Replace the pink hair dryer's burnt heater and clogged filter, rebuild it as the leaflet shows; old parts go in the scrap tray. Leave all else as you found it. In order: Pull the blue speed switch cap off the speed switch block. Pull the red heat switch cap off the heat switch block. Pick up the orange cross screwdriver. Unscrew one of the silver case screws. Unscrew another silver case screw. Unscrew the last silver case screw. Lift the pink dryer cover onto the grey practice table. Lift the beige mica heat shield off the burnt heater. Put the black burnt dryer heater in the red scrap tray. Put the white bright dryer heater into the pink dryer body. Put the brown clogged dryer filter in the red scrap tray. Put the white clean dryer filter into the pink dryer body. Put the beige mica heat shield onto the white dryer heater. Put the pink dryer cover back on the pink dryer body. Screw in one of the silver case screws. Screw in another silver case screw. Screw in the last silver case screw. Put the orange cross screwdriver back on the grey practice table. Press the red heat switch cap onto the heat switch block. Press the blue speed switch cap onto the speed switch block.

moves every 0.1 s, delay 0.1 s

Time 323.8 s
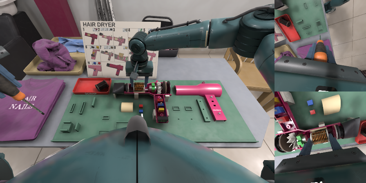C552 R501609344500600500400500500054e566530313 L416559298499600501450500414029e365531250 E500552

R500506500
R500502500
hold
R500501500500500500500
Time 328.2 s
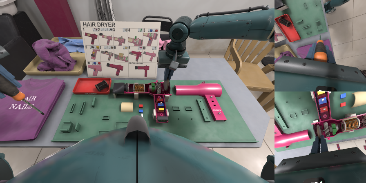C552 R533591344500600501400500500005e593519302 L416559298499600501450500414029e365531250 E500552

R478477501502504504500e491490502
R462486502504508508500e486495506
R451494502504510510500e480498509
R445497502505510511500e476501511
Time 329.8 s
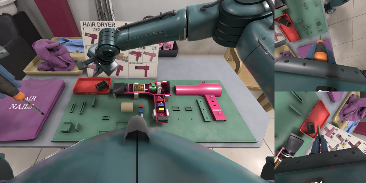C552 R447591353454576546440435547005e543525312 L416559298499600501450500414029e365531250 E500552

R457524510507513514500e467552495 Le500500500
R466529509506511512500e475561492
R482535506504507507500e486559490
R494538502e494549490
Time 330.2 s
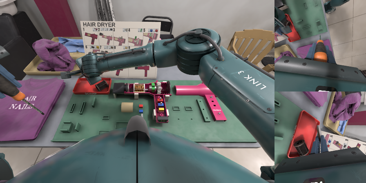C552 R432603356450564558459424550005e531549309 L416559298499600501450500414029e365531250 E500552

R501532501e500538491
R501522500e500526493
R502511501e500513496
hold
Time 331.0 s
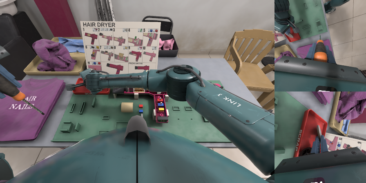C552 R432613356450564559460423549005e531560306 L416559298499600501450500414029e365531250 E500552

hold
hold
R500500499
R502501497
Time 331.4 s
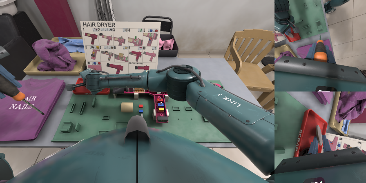C552 R432613356450564559459423549016e531560306 L416559298499600501450500414029e365531250 E500552

R505502494e507508500
R506502493e509512499
R506500492e509509500
R507490490e511508501
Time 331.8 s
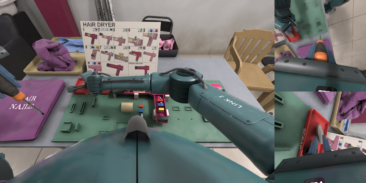C552 R435612353451564559459423549016e535564306 L416559298499600501450500414029e365531250 E500552

R508478487e515504503
R514468482500499499500
R519464479499498497500
R526472476496493493500
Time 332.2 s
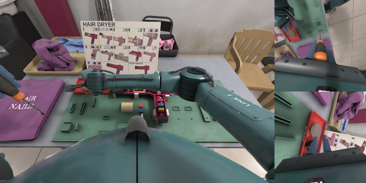C552 R442599344451566557456425549016e543562309 L416559298499600501450500414029e365531250 E500552

R532481474494488488500e530476511
R537487473493485485500e531472510
R539489472492485484500e530472508
R540490472492485484500
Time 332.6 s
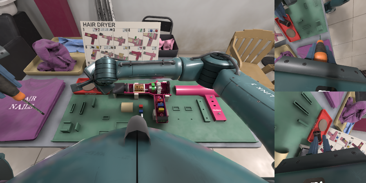C552 R456594334455579542435439544016e556552313 L416559298499600501450500414029e365531250 E500552

R540491472492485485497
R539494472492485485500
R538498473492486485500
R535501474493487486500
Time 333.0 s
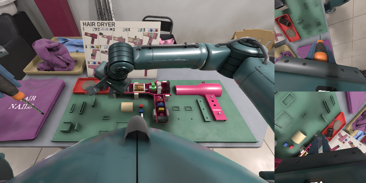C552 R473591322466591525415459533013e567545313 L416559298499600501450500414029e365531250 E500552

R534503475494487487500e516490498
R534505475494487488500e516489498
R534507474493488488500
R533507474493488487500
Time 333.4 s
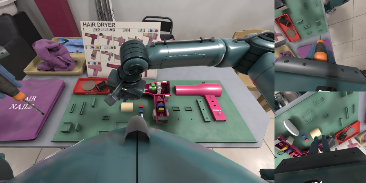C552 R489592310482598510403480517013e574540312 L416558298499600501450500414029e365531250 E500552

R533506475494488487500
R532509476494488487500
R529511479494489488500
R520516486496493492500
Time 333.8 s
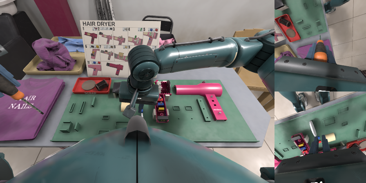C552 R501596302497600502400497502013e577540311 L416558298499600501450500414029e365531250 E500552

R511520492498497497500
R504514496
hold
hold
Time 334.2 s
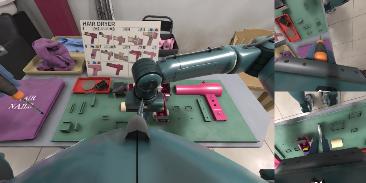C552 R504601299499600500400499500013e579543311 L416558298499600501450500414029e365531250 E500552

hold
hold
R499507502
R499514502501500500500
R500515501
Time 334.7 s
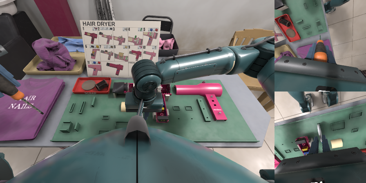C552 R503605300499600501400499500013e578544311 L416558298499600501450500414029e365531250 E500552

R500513500
R500508500
hold
hold
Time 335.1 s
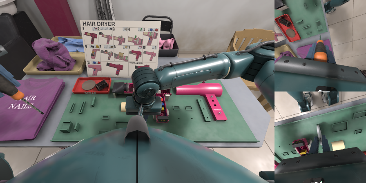C552 R503608300499600501400499500013e578546310 L416558298499600501450500414029e365531250 E500552

R500500500500500500487
hold
hold
hold
hold
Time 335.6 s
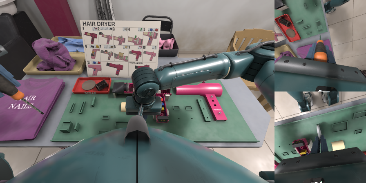C552 R503608300499600501400499500005e578546310 L416558298499600501450500414029e365531250 E500552

hold
R500488500
R500475500
R500469500e500481501
R500468500e498480501
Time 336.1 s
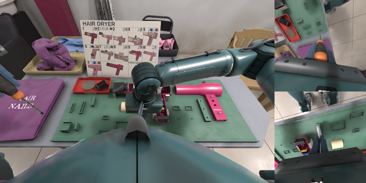C552 R503601300499600501400499500005e579542311 L416558298499600501450500414029e365531250 E500552

R500467501e498480501
R500468502e500482500 Le500502500
R505470508
R511475516
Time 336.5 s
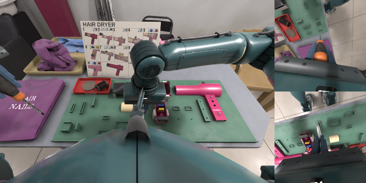C552 R504588301499600501400499500005e580534311 L416559298499600501450500414029e365531250 E500552

R520485529
R526494540
R529498545
R529499545
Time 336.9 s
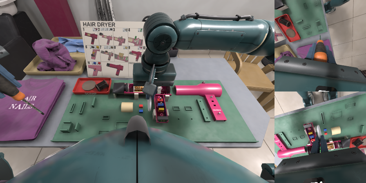C552 R514582317499600500400499500005e589533307 L416559298499600501450500414029e365531250 E500552

R529499544
R530499544
R530500544
R528504541e505498497
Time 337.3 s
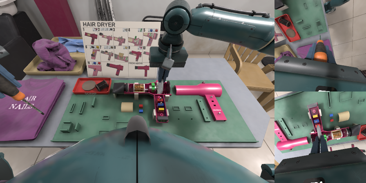C552 R527581336499600500400499500005e595534304 L416559298499600501450500414029e365531250 E500552

R519521529
R510537516
R504541506
R501532501
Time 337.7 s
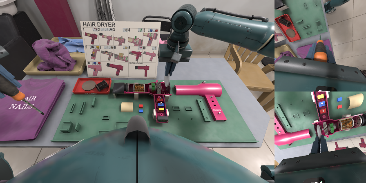C552 R533592345500600500400500500005e596539303 L416559298499600501450500414029e365531250 E500552

R499517499500501500500
R499505499
hold
R500500500
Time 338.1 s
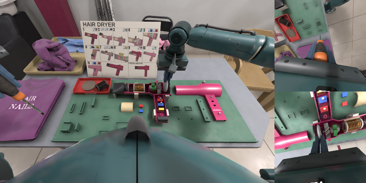C552 R533599345500600501400500501005e596541303 L416559298499600501450500414029e365531250 E500552

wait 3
R500502500500499500500
R499504500
R499506500
R500508499500500499500
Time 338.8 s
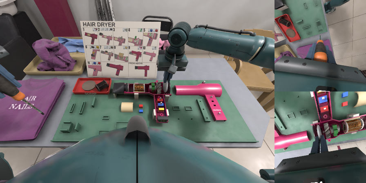C552 R532600345499600501400499500005e596542303 L416559298499600501450500414029e365531250 E500552

R500510499
R500510500
R500510500
R500509500
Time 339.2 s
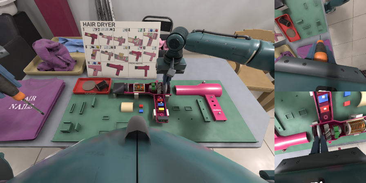C552 R532604345500600500400500500005e595544303 L416559298499600501450500414029e365531250 E500552

R500506500
hold
hold
R500501500500500500510
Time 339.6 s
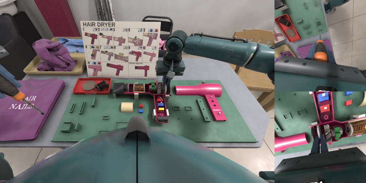C552 R532606345500600501400500500005e595545303 L416559298499600501450500414029e365531250 E500552

R500501500500500500509
hold
hold
R500493500
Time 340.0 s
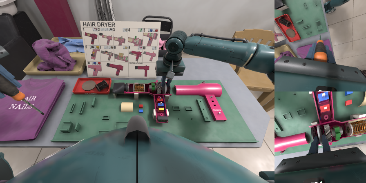C552 R532606345500600500400500500014e595545303 L416559298499600501450500414029e365531250 E500552

R500482499
R496479498500497500540
R491485496500490500540e496491503
R486493495500485500540e492493505
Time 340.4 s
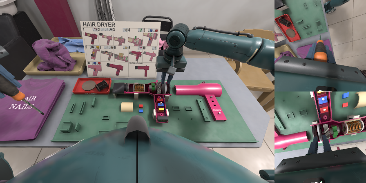C552 R531599344500600501400500493026e595542304 L416559298499600501450500414029e365531250 E500552

R483497493500483500538
R482500492500481500500
R482500492500481501500
R482500492499481501500
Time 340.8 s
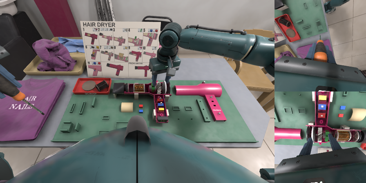C552 R522598340500600501407500463064e591541306 L416559298499600501450500414029e365531250 E500552

R481500492499481500500
R481500492500481500500
R482500492500481500500
R482500492500481500500
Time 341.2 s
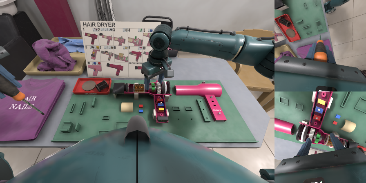C552 R515598337500600500419500441064e585542308 L416559298499600501450500414029e365531250 E500552

R482500492500481500500
R482501492500481500500e486498505
R482502492500482500500e488499504
R482504492500482501500e487500504
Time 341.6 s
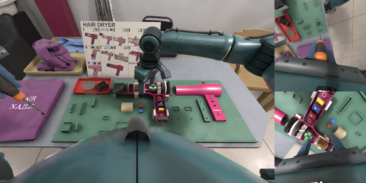C552 R506599333500600500442500419064e579542311 L416559298499600501450500414029e365531250 E500552

R481506491500482501500
R480507491500481500500
R478510490500481500500
R477512490500481500500
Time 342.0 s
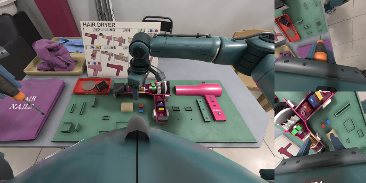C552 R498602329499600500464500407064e572543312 L416559298499600501450500414029e365531250 E500552

R478514489500481500500
R479515489500481500500
R480516490500482500500
R483518492500485500500
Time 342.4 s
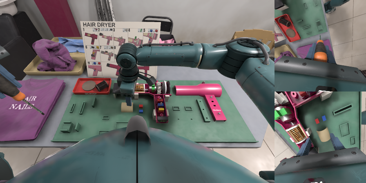C552 R489609325500600500491500400064e564547313 L416559298499600501450500414029e365531250 E500552

R489521494500491500500
R495517497
R498509499500499501500
hold
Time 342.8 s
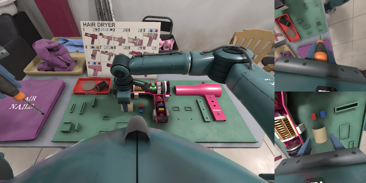C552 R486615323499600500500500400064e560551313 L416559298499600501450500414029e365531250 E500552

hold
hold
hold
R500508500
R501517501501501500500
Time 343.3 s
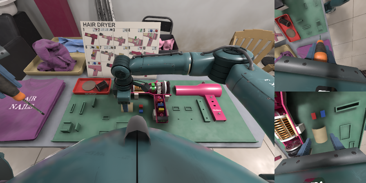C552 R486616323499600500500500400064e561551313 L416559298499600501450500414029e365531250 E500552

R501520500e499506499
R500517500
R500510500
hold
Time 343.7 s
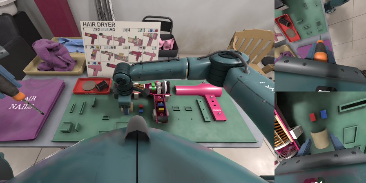C552 R486623323499600501499501400064e560554312 L416559298499600501450500414029e365531250 E500552

hold
R500500500500500500460
R500500500500500500460
R500500500500500500460
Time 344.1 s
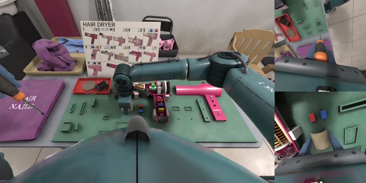C552 R486623323499600501499501400051e560554312 L416559298499600501450500414029e365531250 E500552

R500500500500500500460
R500500500500500500490
R500500500500500500490
R500500500500500500490
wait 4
R500488500
R500476500
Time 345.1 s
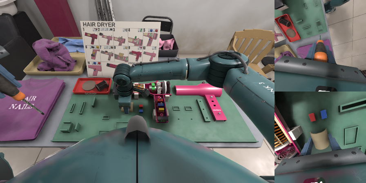C552 R486622323499600501499501400050e560553312 L416559298499600501450500414029e365531250 E500552

R500469500
R500468500
R502467503
R505470508
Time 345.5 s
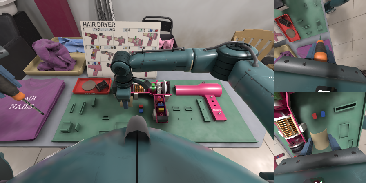C552 R487606324499600501499501400050e562546313 L416559298499600501450500414029e365531250 E500552

R514477520
R523485533
R528491540e516490499
R528497540
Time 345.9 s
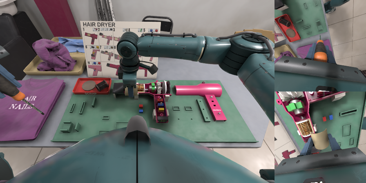C552 R495600336499600501499501400050e567542313 L416559298499600501450500414029e365531250 E500552

R520508528
R510518514
R504515505
hold
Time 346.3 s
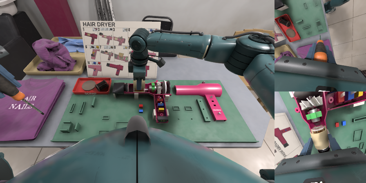C552 R501605344499600501499501400050e570543313 L416559298499600501450500414029e365531250 E500552

R500501500
hold
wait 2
R500502500499499499500
R500505500499498499500
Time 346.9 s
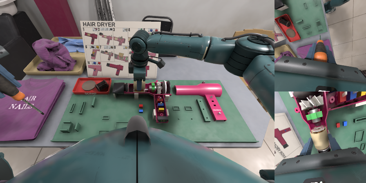C552 R501605344499600501499501400050e569544313 L416559298499600501450500414029e365531250 E500552

R500508500
R500510499
R500511499
R500510500
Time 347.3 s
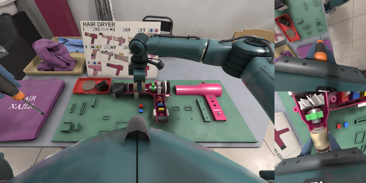C552 R501609344500600500501500400050e569546313 L416559298499600501450500414029e365531250 E500552

R500506500
hold
hold
R500501500500500500514
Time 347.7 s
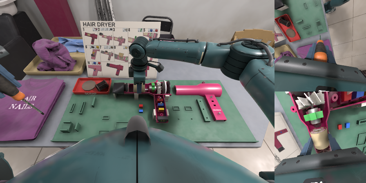C552 R501611344500600501501501400050e569547313 L416559298499600501450500414029e365531250 E500552

hold
hold
hold
R500498500
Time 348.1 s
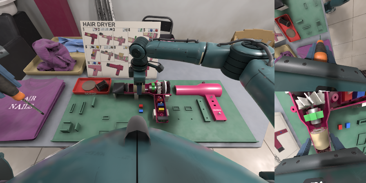C552 R501611344500600500501500400064e569547313 L416559298499600501450500414029e365531250 E500552

R500488500
R500477500
R502470500
R505470500500501500497
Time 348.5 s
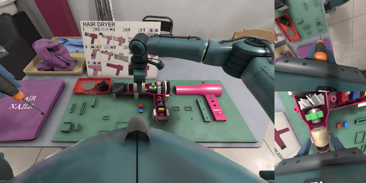C552 R501604344500600501501501400064e570543313 L416559298499600501450500414029e365531250 E500552

R511477499500507500500
R517486498501513501500e517490497
R523494498502516501500
R527497497503517501500
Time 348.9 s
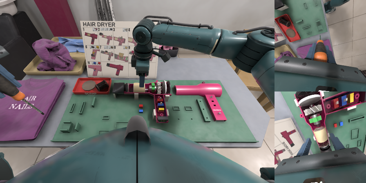C552 R508596344499600503485502401064e577540311 L416559298499600501450501414029e365531250 E500552

R529499497503517502500
R529499497502518502500
R529499497502518502500
R528499497502518501500
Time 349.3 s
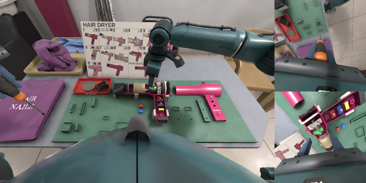C552 R520596342497600507459505409061e590540306 L416559298499600501450500414029e365531250 E500552

R528499497502518501500
R529499497502517501500e524497486
R529499497503517502500e525495484
R529498497503518502500e525498482
